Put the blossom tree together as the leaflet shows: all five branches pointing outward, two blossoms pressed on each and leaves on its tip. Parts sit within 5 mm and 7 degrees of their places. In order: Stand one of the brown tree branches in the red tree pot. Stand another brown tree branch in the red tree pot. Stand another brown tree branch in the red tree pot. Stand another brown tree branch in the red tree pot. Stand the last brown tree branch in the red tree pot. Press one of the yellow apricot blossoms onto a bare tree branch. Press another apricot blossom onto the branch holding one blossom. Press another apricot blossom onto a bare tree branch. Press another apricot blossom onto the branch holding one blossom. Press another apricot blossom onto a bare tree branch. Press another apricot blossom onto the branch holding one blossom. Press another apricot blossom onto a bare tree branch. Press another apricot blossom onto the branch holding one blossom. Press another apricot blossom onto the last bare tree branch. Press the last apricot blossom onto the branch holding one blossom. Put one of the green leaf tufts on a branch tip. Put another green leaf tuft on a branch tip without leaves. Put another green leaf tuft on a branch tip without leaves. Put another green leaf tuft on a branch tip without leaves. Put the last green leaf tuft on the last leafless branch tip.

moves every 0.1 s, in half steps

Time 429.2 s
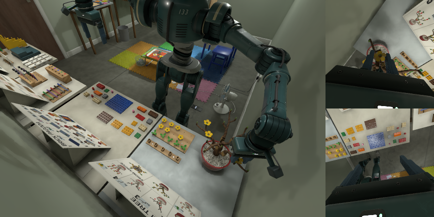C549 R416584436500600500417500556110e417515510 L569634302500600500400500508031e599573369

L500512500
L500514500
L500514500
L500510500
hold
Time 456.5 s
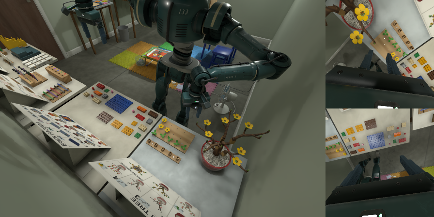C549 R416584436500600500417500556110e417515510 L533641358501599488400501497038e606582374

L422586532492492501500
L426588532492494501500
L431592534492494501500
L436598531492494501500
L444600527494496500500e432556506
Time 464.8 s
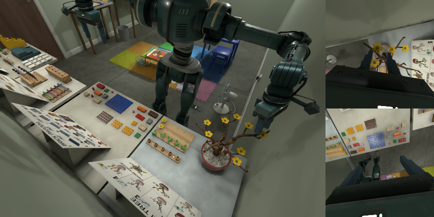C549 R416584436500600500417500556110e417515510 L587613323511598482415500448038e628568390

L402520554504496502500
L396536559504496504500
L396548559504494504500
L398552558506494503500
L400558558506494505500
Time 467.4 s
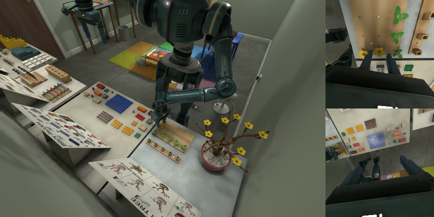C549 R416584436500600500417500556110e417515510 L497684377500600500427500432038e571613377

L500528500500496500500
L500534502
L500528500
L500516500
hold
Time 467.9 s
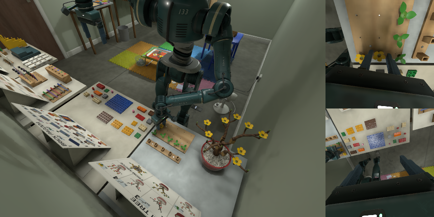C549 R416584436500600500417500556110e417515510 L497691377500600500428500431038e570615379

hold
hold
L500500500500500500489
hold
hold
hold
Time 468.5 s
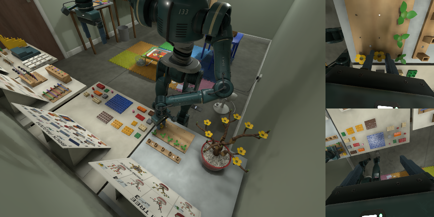C549 R416584436500600500417500556110e417515510 L497691377500600500428500431031e570615379

L500490500
L500474500500500500495
L504448496
L511418487
L524400472500502500500e534454471
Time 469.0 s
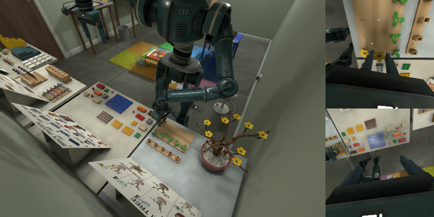C549 R416584436500600500417500556110e417515510 L499677375500600500428500431031e573612377

L539394461502504500500e544444470
L550396452502506498500
L556402445500508498500
L559408439500508500500
L563412433500508500500
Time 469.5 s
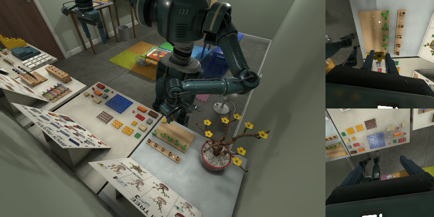C549 R416584436500600500417500556110e417515510 L512651361499600500424499436031e586597371

L566418428502510498500
L568422426502510498500
L572428424500510500500
L576434422500510500500
L580442419500510500500e537458505
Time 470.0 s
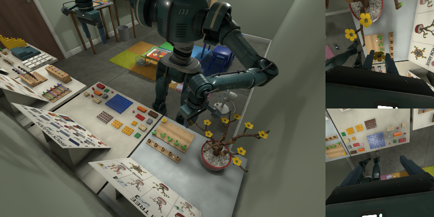C549 R416584436500600500417500556110e417515510 L531632340500600501418500443031e598586371

L582448417500508500500
L583454415498508498500
L583460413498506498500
L576470420498504500500
L567482432500502500500
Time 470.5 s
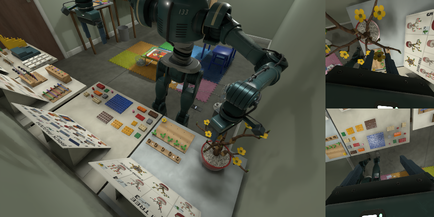C549 R416584436500600500417500556110e417515510 L552621318499600501415500448031e603579371

L548494452
L524506474
L509510489
L502508498
hold
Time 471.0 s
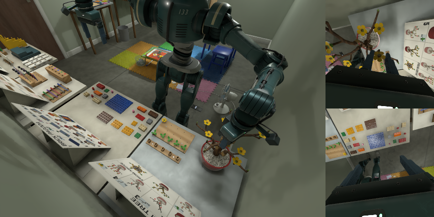C549 R416584436500600500417500556110e417515510 L557622313500600500415500448031e602578371

hold
L498502500
L494508504
L493514511
L495514508
L498510502
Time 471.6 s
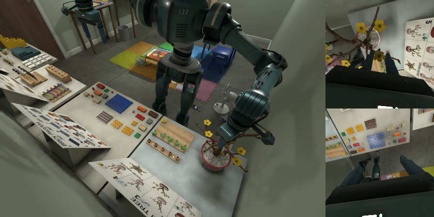C549 R416584436500600500417500556110e417515510 L556624314500600500415500448031e602579371

L500510500
L500512500
L500514500
L500514500
L500514500
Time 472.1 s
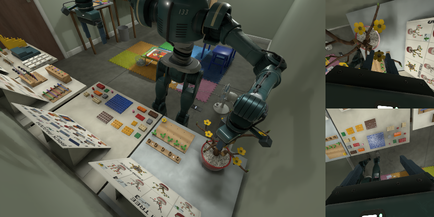C549 R416584436500600500417500556110e417515510 L556628314500600501415500448031e602580372

L498514500
hold
hold
hold
L500500500
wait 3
L500500498500500500514
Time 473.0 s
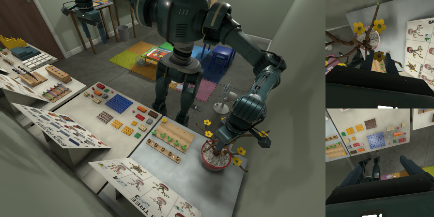C549 R416584436500600500417500556110e417515510 L556629314500600500415500448031e602581372

L500500498500500500507
L500500500
hold
L500496500
L500484502
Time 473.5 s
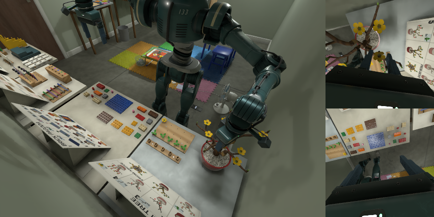C549 R416584436500600500417500556110e417515510 L556628314500600500415500448038e602580372

L497472506
L491466513
L478472528
L460486553
L444504575
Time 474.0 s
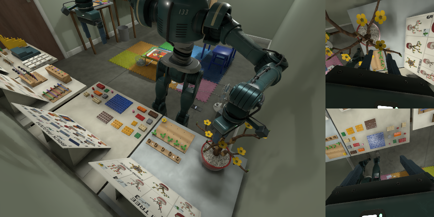C549 R416584436500600500417500556110e417515510 L551622320500600500415500448038e604579372

L435520586
L433536588
L433548588500498500500
L435558586e488522499
L437564583
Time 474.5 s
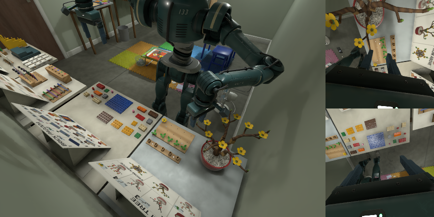C549 R416584436500600500417500556110e417515510 L534632344501600499415500447038e603584373

L440570581502498502500
L442574579
L444574575500498500500
L446578575500498500500
L448582571500496500500
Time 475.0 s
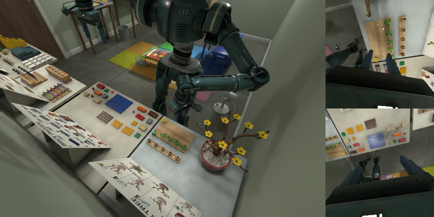C549 R416584436500600500417500556110e417515510 L520651365501600500416500445038e594596373

L447584569
L447584567e450548508
L449586566
L453584562
L460576553500498502500
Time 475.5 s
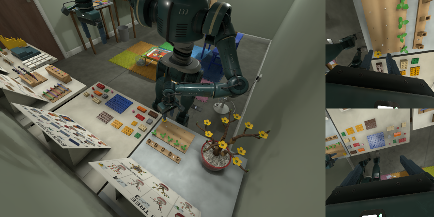C549 R416584436500600500417500556110e417515510 L506674383501600500417501444038e581610376

L469562541
L484544523
L495524508
L500510500
hold
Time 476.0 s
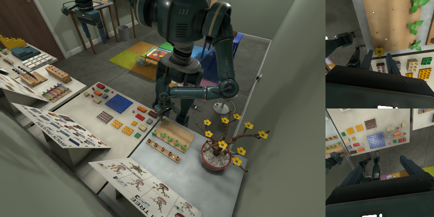C549 R416584436500600500417500556110e417515510 L502684388500600500417500444038e576615380

hold
L500500500
L500512500500502500500
L498526502
L498532502
L500528502
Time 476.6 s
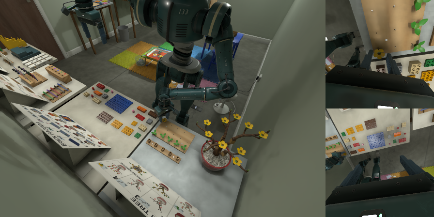C549 R416584436500600500417500556110e417515510 L502689389500600500417500444038e575617381

L502518500
hold
hold
L500500500500500500489
hold
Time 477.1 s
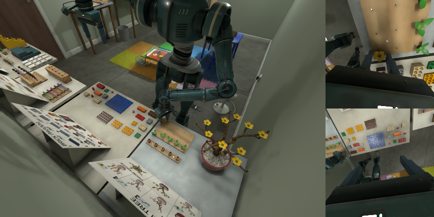C549 R416584436500600500417500556110e417515510 L502691389500600500417500444032e575618382

hold
hold
L500498500
L500486500
L500470500
L503446492
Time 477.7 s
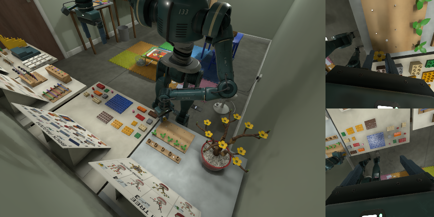C549 R416584436500600500417500556110e417515510 L502688389500600500417500444031e576617381

L511424483
L521408466502502498500e526454470
L532402449
L537402439
L541408434
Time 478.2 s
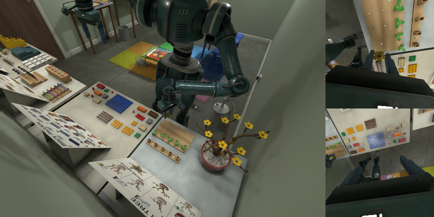C549 R416584436500600500417500556110e417515510 L508664378500600500416500445031e583606374

L544412428500502500500
L546416424
L548418422500502500500
L550422420
L553428415500502498500
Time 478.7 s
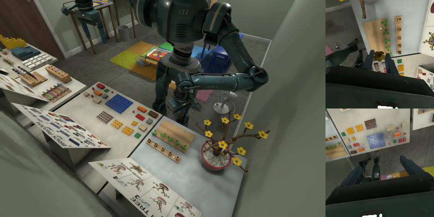C549 R416584436500600500417500556110e417515510 L520642358500600501416500446031e594593371

L553432413
L553438411500502500500e520458496
L557442407
L558446405498502500500
L557450407
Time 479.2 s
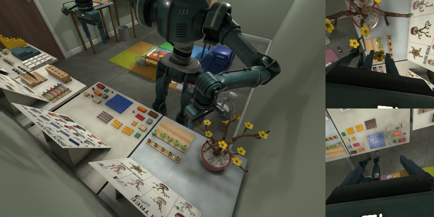C549 R416584436500600500417500556110e417515510 L535625334500600501415500448031e598583370

L549460418
L541470432
L526488456
L512502479
L503508494
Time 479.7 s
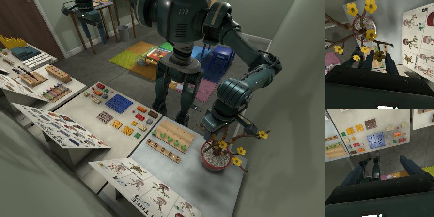C549 R416584436500600500417500556110e417515510 L543619318500600500414500448031e596580369

hold
L500502500
hold
hold
L496510504
L493520509
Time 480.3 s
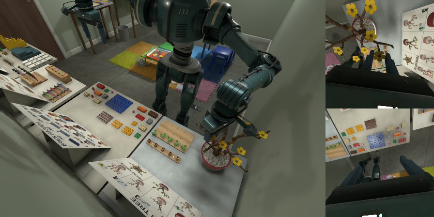C549 R416584436500600500417500556110e417515510 L543620319500600500414500448031e596580369

L495522506
L498516502
L500514500
L500514500
L500514500
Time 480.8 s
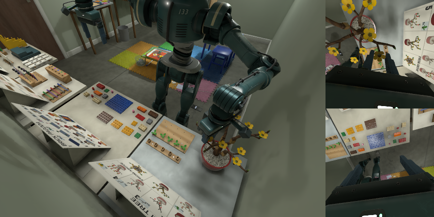C549 R416584436500600500417500556110e417515510 L543625319500600500414500448031e597582369

L498512502
L498508502
hold
hold
L500504500502500500515
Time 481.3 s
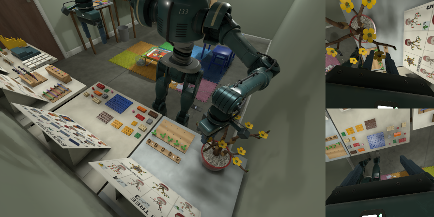C549 R416584436500600500417500556110e417515510 L542626320500600500414500448031e597582370

L500504500502500500507
L500504500500500500500
hold
L502494500
L500478500
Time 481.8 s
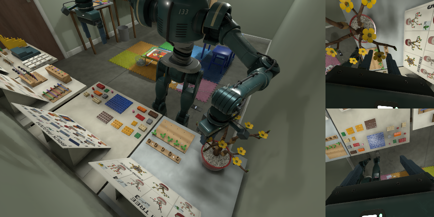C549 R416584436500600500417500556110e417515510 L542627320500600500414500448038e597582370

L498468502
L493474509
L486490519498498496500
L471514538491496493500
L456540554485492489500
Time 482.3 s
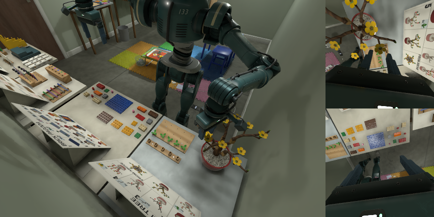C549 R416584436500600500417500556110e417515510 L539623324503600497415501447038e596582369

L451564562479488486500
L455578562476486482500
L463592557476486482500
L472600546479486484500
L481608536483490487500e472544506
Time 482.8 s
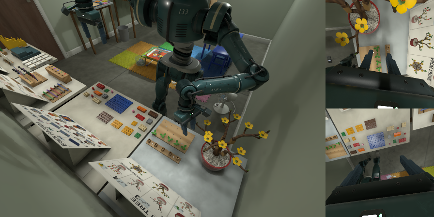C549 R416584436500600500417500556110e417515510 L529644339519596478422501437038e591592370

L490616527489496493500e479542510
L499622516e487544515
L508616505500500500500e491540517
L516606495
L513588491
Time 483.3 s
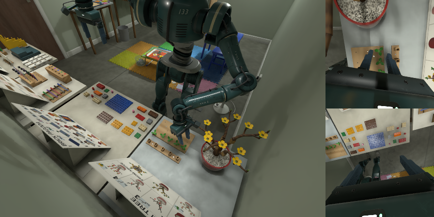C549 R416584436500600500417500556110e417515510 L529675342523594474424501435038e587603374

L510560495
L504534498
hold
hold
L500500500
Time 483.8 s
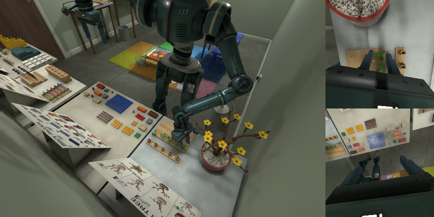C549 R416584436500600500417500556110e417515510 L530684342523594474424501435038e586607376

hold
L500506500
L500518498500498500500
L502528498500496500500
L500530500
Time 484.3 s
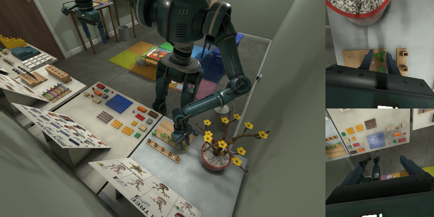C549 R416584436500600500417500556110e417515510 L531688341523594475425501434038e585608376

L500524500
L500512500
hold
hold
L500500500500500500489
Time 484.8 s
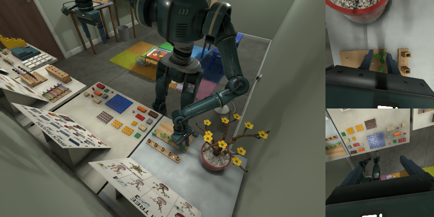C549 R416584436500600500417500556110e417515510 L531690341523594475425501434037e584609377

hold
hold
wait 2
L500488500500500500496
L498470502
L496440504
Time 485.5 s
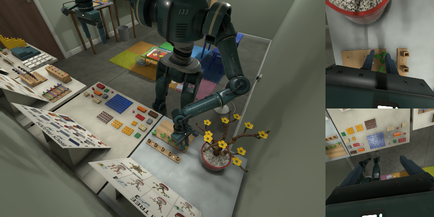C549 R416584436500600500417500556110e417515510 L530688341523594475425500434031e585608377

L495412510
L491392513e521460482
L489384515500498500500e514458481
L495380512e513458483
L504376506e515456485
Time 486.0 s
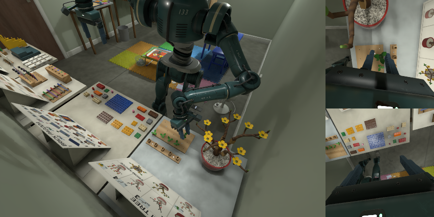C549 R416584436500600500417500556110e417515510 L529660345522594474425500434031e590599373

L517378493e519456488
L527382482e521452490
L541390467
L552400452500498500500
L563418439500496500500
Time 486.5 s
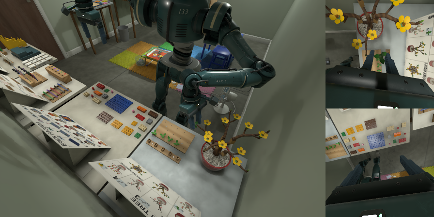C549 R416584436500600500417500556110e417515510 L537630338522594475426500433031e597586371

L571432432
L578450423
L582464417
L585482415500498498500
L585496413
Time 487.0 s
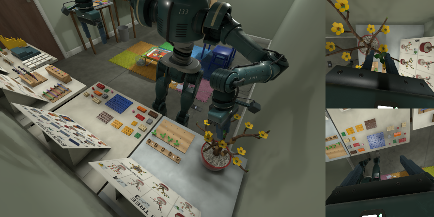C549 R416584436500600500417500556110e417515510 L557617317523594476427500432031e605579373

L583512413e508490503
L581526413498500500500e500494498
L570542424e494502497
L553554441
L533548463
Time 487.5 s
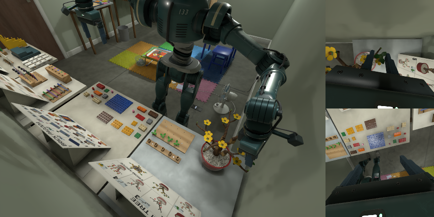C549 R416584436500600500417500556110e417515510 L576625296523594476427500432031e604579372

L513536485
L500520498
L498508500
hold
hold
hold
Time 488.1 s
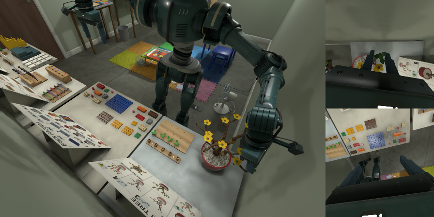C549 R416584436500600500417500556110e417515510 L578630294523594475427500432031e603581372

L500504500
L500506498
L500510498
L500512500
L500514500
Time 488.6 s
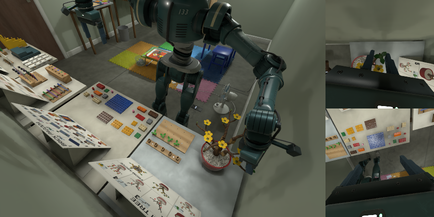C549 R416584436500600500417500556110e417515510 L578632294523594475427500432031e603581372

L500514500
L500514500
L500518500
L500520500
hold
